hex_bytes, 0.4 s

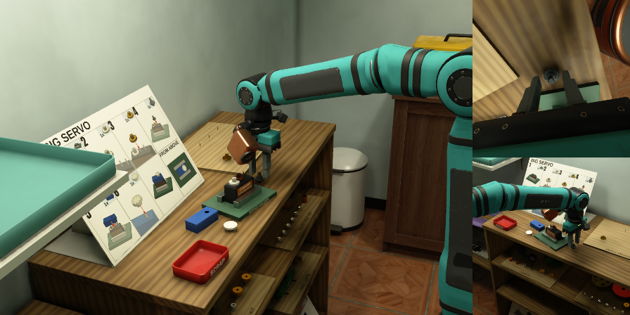R 35 654 1321, 0 100 0, 79 0 -61, 34. Camera 688, -2 42 91, 100 4 0

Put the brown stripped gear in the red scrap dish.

5A786B5D4800800800AFE
